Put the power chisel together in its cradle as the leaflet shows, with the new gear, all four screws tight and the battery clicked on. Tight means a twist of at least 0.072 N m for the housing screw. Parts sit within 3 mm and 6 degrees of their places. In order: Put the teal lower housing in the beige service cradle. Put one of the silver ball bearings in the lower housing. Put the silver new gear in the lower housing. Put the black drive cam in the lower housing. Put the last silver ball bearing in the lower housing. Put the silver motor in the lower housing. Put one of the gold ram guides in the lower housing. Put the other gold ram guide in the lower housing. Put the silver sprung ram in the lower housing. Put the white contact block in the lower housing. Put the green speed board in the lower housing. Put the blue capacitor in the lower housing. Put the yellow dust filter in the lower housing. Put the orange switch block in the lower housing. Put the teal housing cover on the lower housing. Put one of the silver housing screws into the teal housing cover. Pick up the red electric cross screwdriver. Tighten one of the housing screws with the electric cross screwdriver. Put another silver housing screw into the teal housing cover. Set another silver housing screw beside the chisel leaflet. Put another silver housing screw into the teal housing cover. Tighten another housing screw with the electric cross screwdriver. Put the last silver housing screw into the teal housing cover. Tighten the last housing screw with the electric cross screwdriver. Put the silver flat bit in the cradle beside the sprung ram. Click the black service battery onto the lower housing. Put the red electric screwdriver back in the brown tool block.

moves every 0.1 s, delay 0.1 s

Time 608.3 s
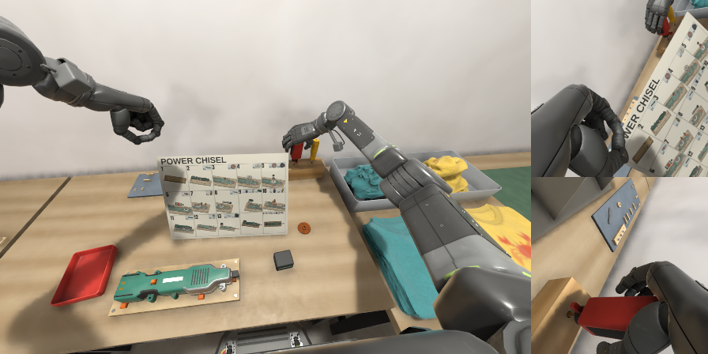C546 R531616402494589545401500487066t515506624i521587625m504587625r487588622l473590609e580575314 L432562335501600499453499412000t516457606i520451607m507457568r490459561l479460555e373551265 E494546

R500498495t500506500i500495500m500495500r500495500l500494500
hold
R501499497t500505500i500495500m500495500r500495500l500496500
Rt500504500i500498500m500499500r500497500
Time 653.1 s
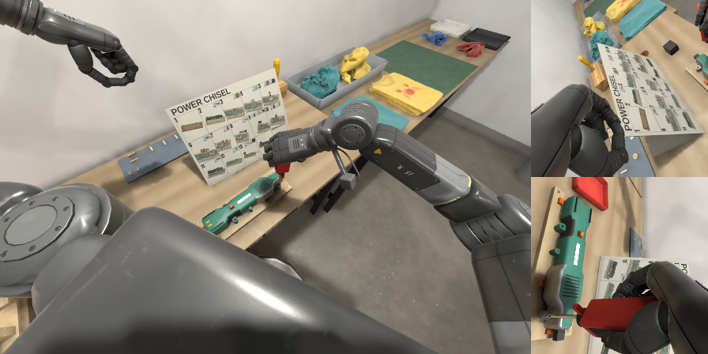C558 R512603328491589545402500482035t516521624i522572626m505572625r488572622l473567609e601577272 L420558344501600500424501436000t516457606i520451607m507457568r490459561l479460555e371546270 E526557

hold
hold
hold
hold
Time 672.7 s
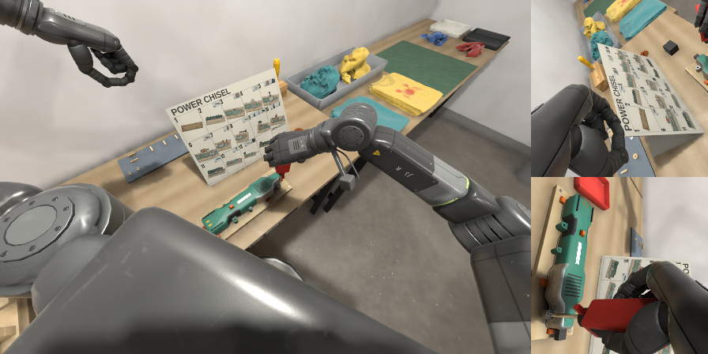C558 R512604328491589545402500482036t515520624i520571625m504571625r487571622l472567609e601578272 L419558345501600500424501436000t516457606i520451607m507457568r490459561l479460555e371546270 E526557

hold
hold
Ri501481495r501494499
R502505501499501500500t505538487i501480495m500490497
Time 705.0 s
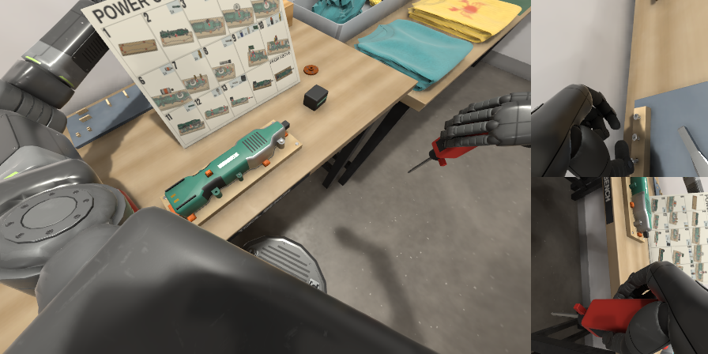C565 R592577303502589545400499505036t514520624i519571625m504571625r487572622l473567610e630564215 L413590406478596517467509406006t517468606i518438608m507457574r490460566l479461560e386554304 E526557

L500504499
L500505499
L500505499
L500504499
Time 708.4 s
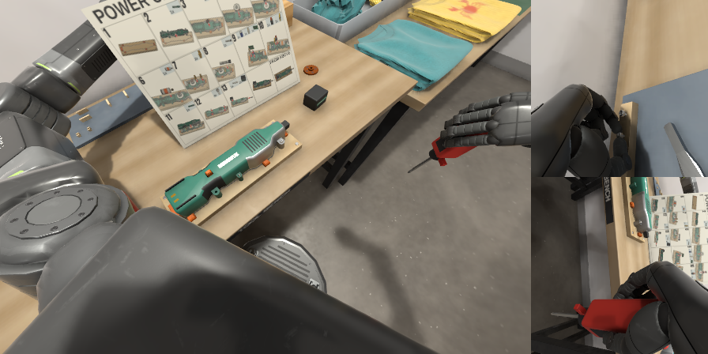C565 R592577303502589545400499505036t513520624i519571625m504571625r487572622l473567610e630564216 L413596407478596517467509406000t517465605i519444607m507457570r490460562l479461556e386555304 E526557

hold
L501502498
Rt499537487i501478492r500495499l500499500 L501503498
hold
L501504498
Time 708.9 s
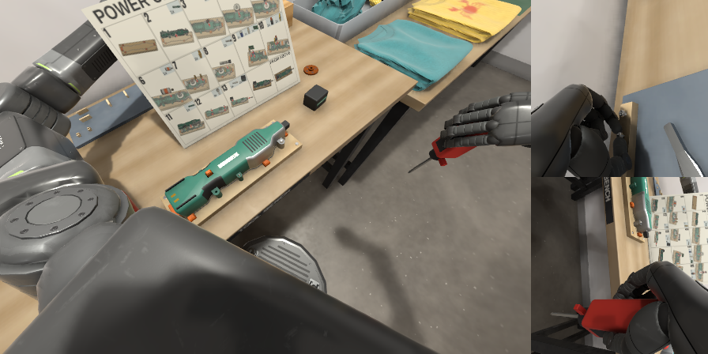C565 R592577303502589545400499505036t512520624i521570625m504571625r487572622l473567610e630564216 L413596407478596517467510406000t517465605i519444607m507456568r490459561l478460555e386555304 E526557

hold
Rt501538487i500479493m501490497
hold
hold
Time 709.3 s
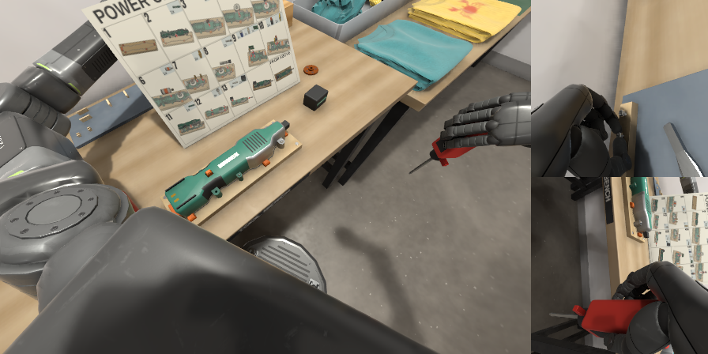C565 R592577303502589545400499505036t511519624i522569625m505571625r487572622l473567610e630564216 L413597407478596518467510406000t517464605i519444607m507456568r490459561l478460555e386555304 E526557

hold
Rt503538487i498480493m500491497
Li500501500
Lt500501500i500501500
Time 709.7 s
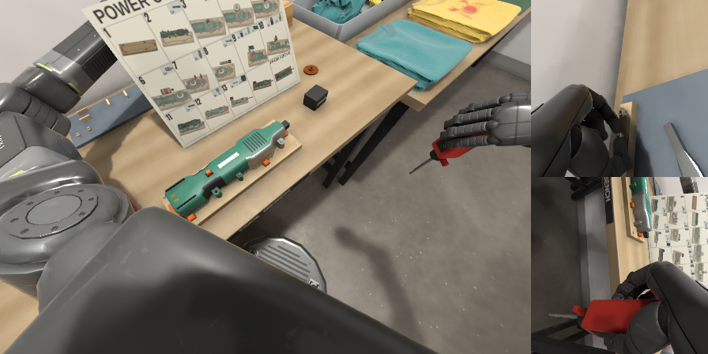C565 R592577303502589545400499505036t511519624i520570625m505571625r487572622l473567610e630564216 L413597407478596517467510406000t517464605i519444607m507456568r490459561l478460555e386555304 E526557

Li500499500
Lt500502500i500498500
hold
hold
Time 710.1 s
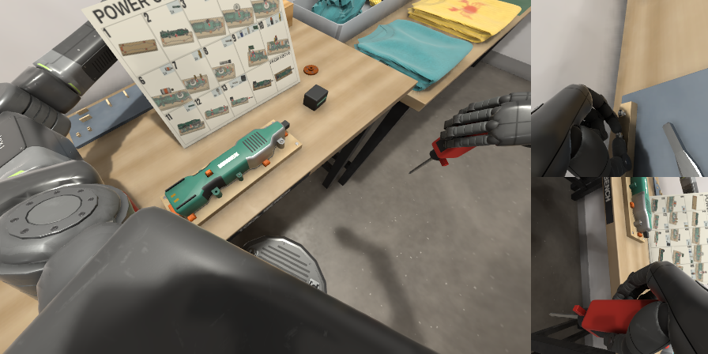C565 R592577303502589545400499505036t511519624i520570625m505571625r487572622l473567610e630564216 L413597407478596517467509406000t516465603i519444606m507456568r490459561l478460555e386555304 E526557

Lt501502502
Lt501503502i499498502
Rt504538487l501500499
hold
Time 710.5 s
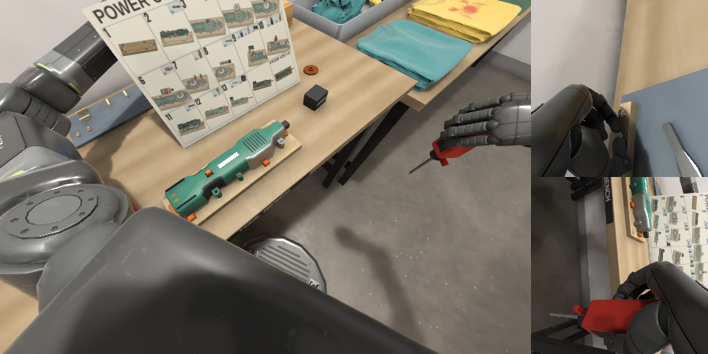C565 R592577303502589545400499505036t512519624i520570625m505571625r487572622l473567610e630564216 L413597407478596517467509406000t516465604i519443606m507456568r490459561l478460555e386555304 E526557

Rl501499500 Lt501503502i499497502
hold
Lt501503503
Li499497503
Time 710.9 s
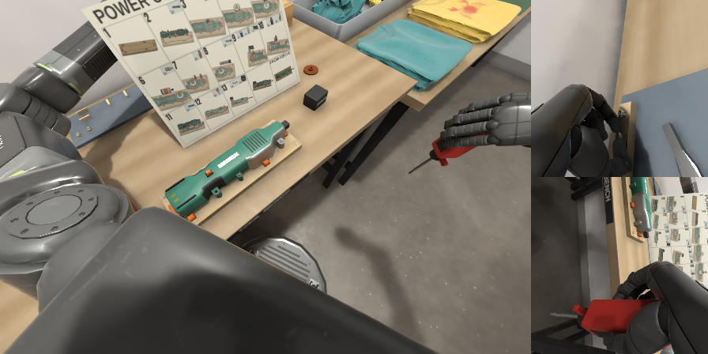C565 R592577303502589545400499505036t512519624i520570625m505571625r487572622l473567610e630564216 L413597407478596517467509406001t516466604i519443606m507456568r490459561l478460555e386555304 E526557

L500502499t501504503
hold
L501503499
Lt501503502
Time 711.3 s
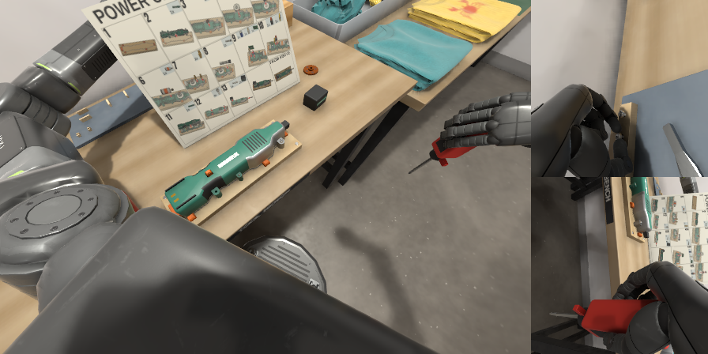C565 R592577303502589545400499505036t512519624i520570625m505571625r487572622l473567610e630564216 L413596407478596517467510406003t517467605i518442607m507456568r490459561l478460555e386555305 E526557

hold
Rt505538487l501499499 Lt502503502
hold
hold
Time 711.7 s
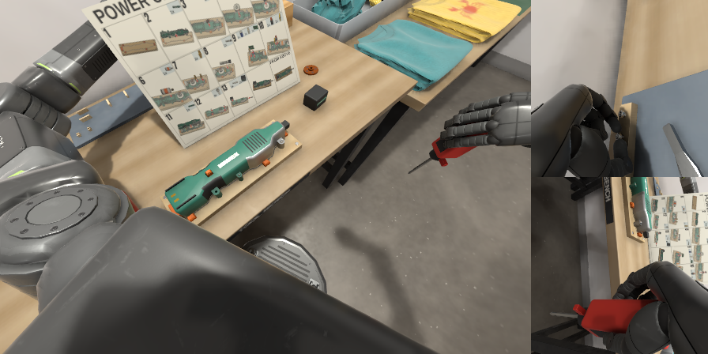C565 R592577303502589545400499505036t514519624i520570625m505571625r487571622l473567609e630564216 L413596407478596517467510406003t517467605i518442608m507456568r490459561l478460555e386555305 E526557

Lt501498502i500504501m499500506r500501505l501501504
hold
Lt501497501i501505500
Lt501496500i501505499
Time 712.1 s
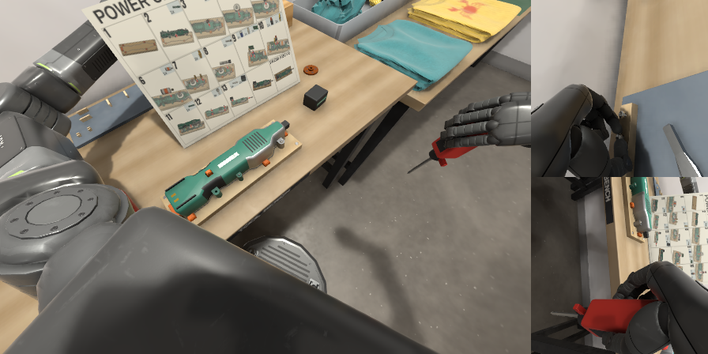C565 R592577303502589545400499505036t514519624i520570625m505571625r487571622l473567609e630564216 L413596407478596517467510406000t517466606i519444608m506457573r490460566l479461559e386555305 E526557

Lt501499499i500502499
Lt501499499i500502499m500500498r500499498l500500498
Lm500500497r500500497
L500504498m500500497l500500497
Lm500500497r500500497
hold
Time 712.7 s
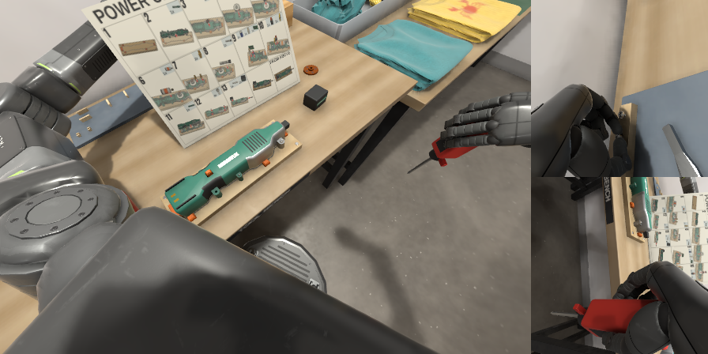C565 R592577303502589545400499505036t514519624i520570625m505571625r487571622l473567609e630564216 L413596407478596518467510406000t517465605i519445607m506457570r490460563l479461556e386555304 E526557

hold
L500501499m500500499r500499499l500499499
L500498499
L501495499
L501492499
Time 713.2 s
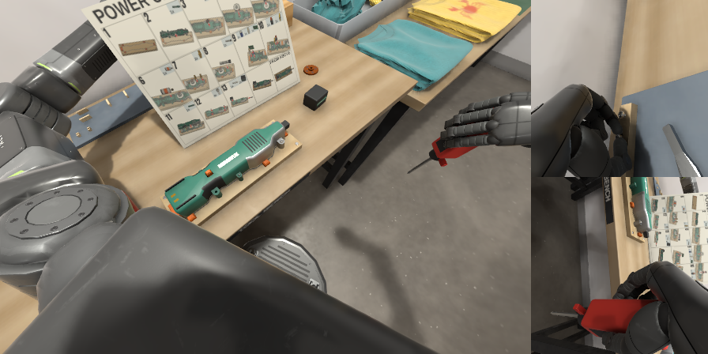C565 R592577303502589545400499505036t514519624i520570625m505571625r487571622l473567609e630564215 L413596407478596517467509406000t517465606i519445608m506457569r490459561l478460555e386555304 E526557

Rt502538487l501500500 L501489498t500498499i500503499e500495501
L500489498
L499489498t500498500
L499491499t500499502i500501501m500500506r500501505l501501504
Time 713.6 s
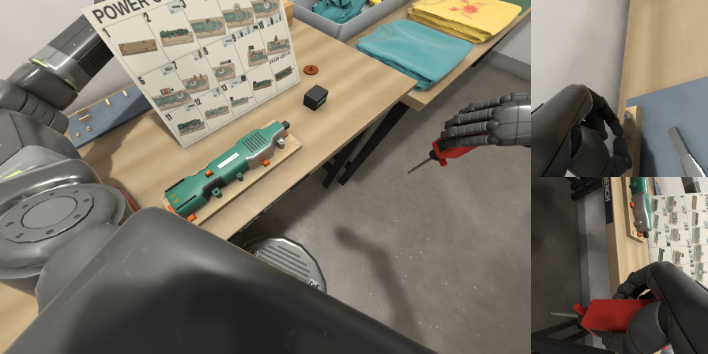C565 R592577303502589545400500505036t513519624i520570625m505571625r487571622l474567609e630564215 L414593407478596517467509406000t518463605i519448607m506457568r490459561l478460555e386554304 E526557

Lt500497502
Lt500496501
Lt500495500
L500498499t500498499i500503499
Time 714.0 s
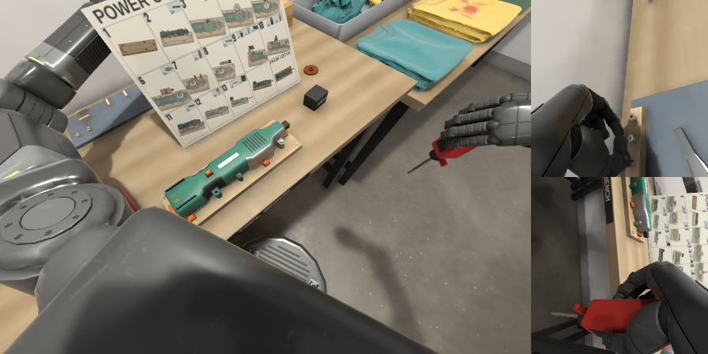C565 R592577303502589545400500505036t513519624i520570625m505571625r487571622l474567609e630564215 L413591407478596517467509406000t518460607i519448608m506457574r490460566l479461559e386553304 E526557

Lt501498498i501504498m500500498r500499498l500500498
Lm500500497r500500497
Lt500498498r500500498
Lt500499499i500501499r500500499
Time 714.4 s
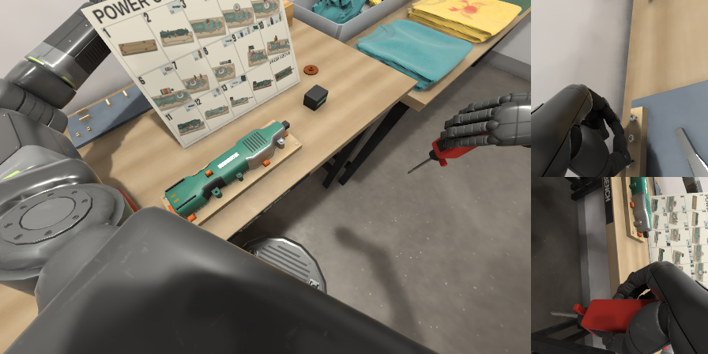C565 R592577303502589545400499505036t513519624i520570625m505571625r487571622l474567609e630564215 L413591407478596517467509406000t518460606i520449608m506457571r490460563l479461557e386553304 E526557

Lt500502500i499496500m500500501r500500501l500500501
Lt500506501i499491500m500500502r500500502l500500502
Lt500507502i499490500m500500502
Lt500505500m500500502r500500502
hold
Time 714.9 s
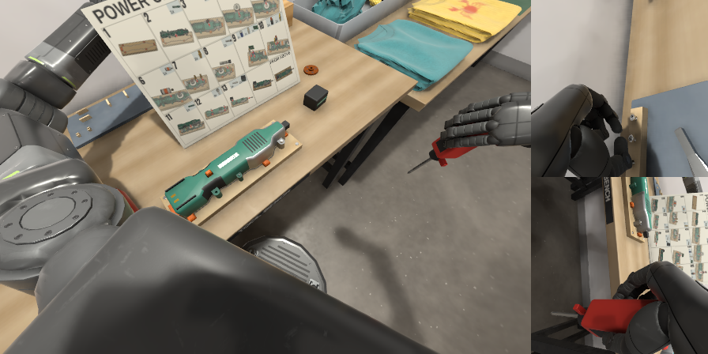C565 R592577303502589545400499505036t513519624i520570625m505571625r487571622l474567609e630564215 L413591407478596517467509406004t518467607i518439608m506457573r490460565l478461559e386553304 E526557

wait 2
L500499499
L500500498
L500501498
L500502498
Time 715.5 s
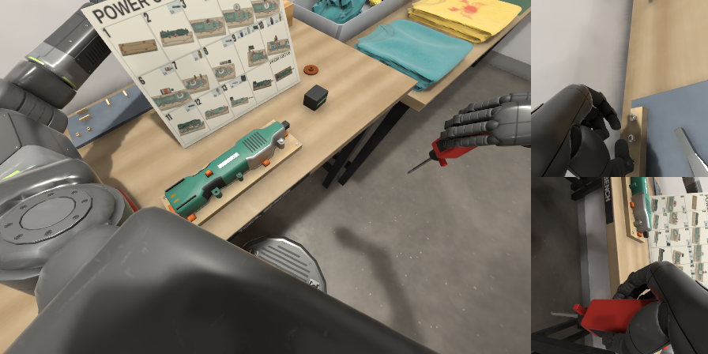C565 R592577303502589545400499505036t513519624i520570625m505571625r487571622l474567609e630564215 L413592407478596517467509406005t518467606i518438608m506457574r490460566l478461559e386553304 E526557

L500503499
L500503499
L500503499
L500503499
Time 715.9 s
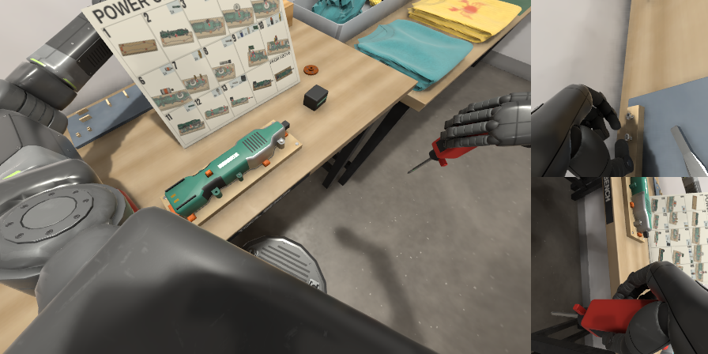C565 R592577303502589545400499505036t513519624i520570625m505571625r487571622l474567609e630564215 L413593407478596517467509406005t518467606i518438608m506457574r490460566l478461559e386554304 E526557

L500504499
L501504499
L501504498
L500503498
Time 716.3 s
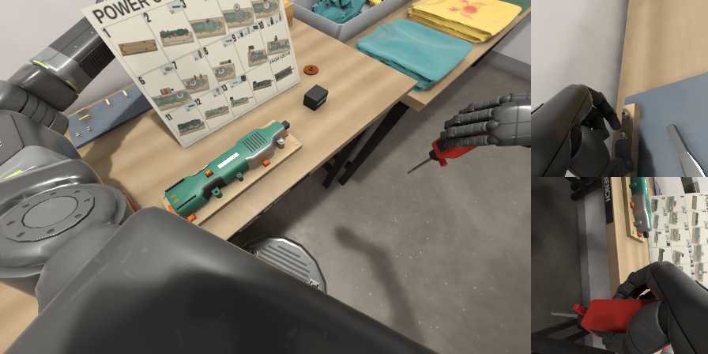C565 R592577303502589545400499505036t513519624i520570625m505571625r487571622l474567609e630564215 L413595407478596517467509406005t518467606i518438608m506457574r490460566l478461559e386554304 E526557

L499502499
L500502499
hold
L500502500t500501501
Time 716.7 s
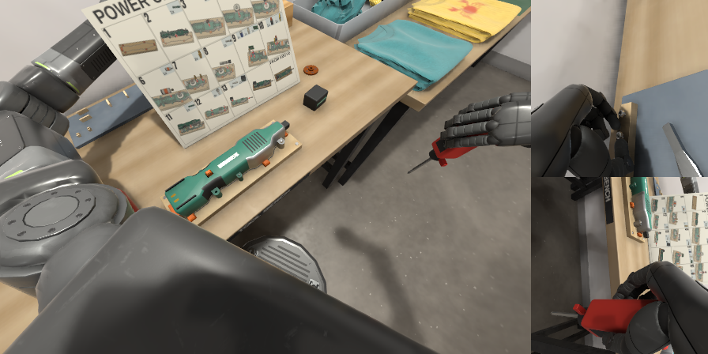C565 R592577303502589545400499505036t513519624i520570625m505571625r487571622l474567609e630564216 L413596407478596517467509406004t517467605i518438608m506457574r490460566l478461559e386554304 E526557

Lt500502501
Lt500502502
Li499501500
Rm500491498r501494498l501501500 Lt500496501i500505500
L500502499
Li501505500
Lt501498501i501505500
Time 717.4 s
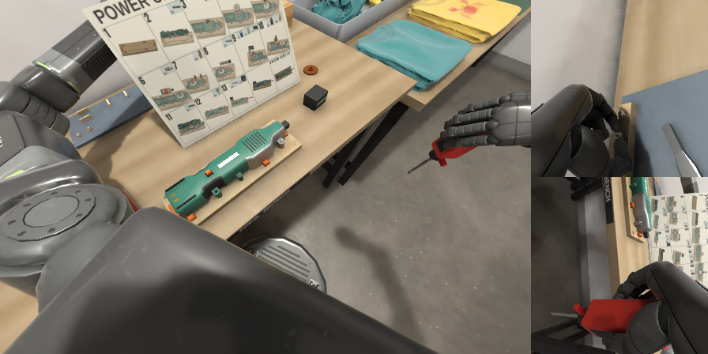C565 R592577303502589545400499505036t513519624i520570625m505571625r487571622l474568609e630564216 L413596407478596517467509406000t517464606i518442608m506457574r490460566l478461559e386554304 E526557

Rt502539486r500496499 Lt501502500i500501499
L500503499t501501499i500501499m500500498r500499498l501500499
Lm500500497r500500497l501500497
Lt501499500i500502500m500500497r500500497
